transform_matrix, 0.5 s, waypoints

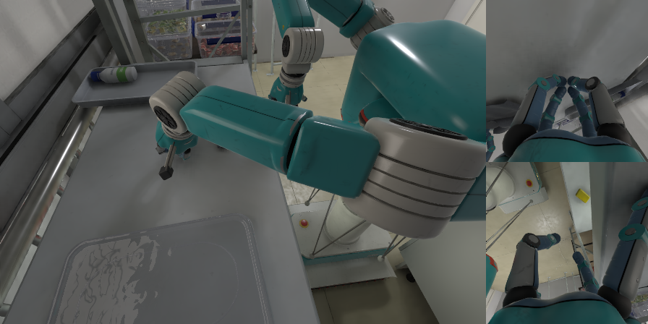R 362 -101 912, 7 -19 -98, 49 -85 20, 31, tips 0 -22 123, 102 0 102, 0 22 123, -96 0 108. L 643 23 947, 28 -44 -85, 85 53 0, 8, tips 0 11 123, 10 0 123, 0 -10 123, -11 0 123. Camera 523 410 1328, -6 -64 -77, -99 12 -2
right matrix: 0.869 0.489 0.073 0.362 0.493 -0.848 -0.192 -0.101 -0.032 0.203 -0.979 0.912; gripper: 0.031; thumb: 0.000 -0.022 0.123; index: 0.102 0.000 0.102; middle: 0.000 0.022 0.123; ring: -0.096 0.000 0.108
left matrix: -0.452 0.846 0.281 0.643 0.722 0.532 -0.441 0.023 -0.523 0.004 -0.852 0.947; gripper: 0.008; thumb: 0.000 0.011 0.123; index: 0.010 0.000 0.123; middle: 0.000 -0.010 0.123; ring: -0.011 0.000 0.123

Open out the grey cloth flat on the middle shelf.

right matrix: 0.868 0.493 0.057 0.362 0.493 -0.846 -0.201 -0.101 -0.050 0.203 -0.978 0.909; gripper: 0.032; index: 0.098 0.000 0.105; middle: 0.000 0.023 0.123; ring: -0.096 0.000 0.109
left matrix: -0.469 0.851 0.236 0.598 0.715 0.523 -0.464 0.018 -0.518 -0.049 -0.854 0.967; index: 0.011 0.000 0.123; middle: 0.000 -0.011 0.123
